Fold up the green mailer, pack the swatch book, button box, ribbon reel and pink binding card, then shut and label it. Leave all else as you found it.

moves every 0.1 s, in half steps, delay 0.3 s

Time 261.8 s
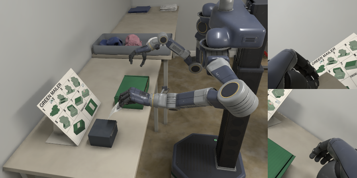C535 R490672569467593482406468510052t515513624i521580626m504581625r487581621l472583609e590685577 L474658454420558516557581488000t515459623i521448625m504448625r487453621l472450609e565616384

R498512474466492495500 L512506597498502499500
R496512473465492492500 L512506595
R496512473467492493500 L514504596e426572570
R499512478468492495500 L518504597499500502500t499493498i499506498m501503499e428570581
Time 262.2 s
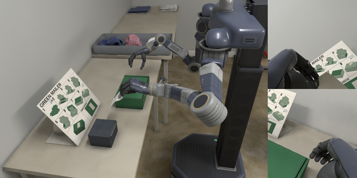C535 R490675562474584453403477512052t515513624i521580626m504581625r487581621l472583609e590685577 L475659479421559516558581487000t515459623i521448625m504448625r487453621l472450609e546630392

R499516483472494497500 L522504598e438568589
R499528485476496496500 L526502597e451568595
R501540485482496496500 L531500595499502502500e460560600
R501528490490496499500 L530502592t500491497i500506498l500501500e468550601
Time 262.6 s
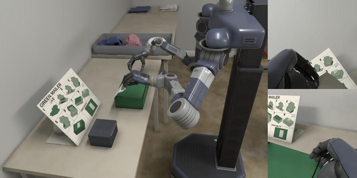C535 R489677556481571432402484511052t515513624i521580626m504581625r487581621l472583609e591685576 L479660500421559516557581487000t515459624i520448625m504448625r487453621l472450609e530646410

L526504591e476542604
L526504591e482534604
R503504499501500498500 L526502585498502499500e488526597
L518500553e495512559
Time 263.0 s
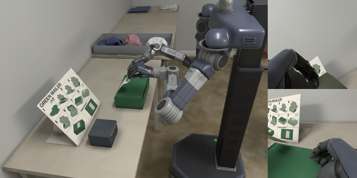C535 R489682554483565426401486510052t515513624i521580626m504581625r488581621l472583609e592686574 L485661521420558516557581486000t515459624i521448625m504448625r487453621l472451609e523658433

L507500517
Rr499499501
hold
hold
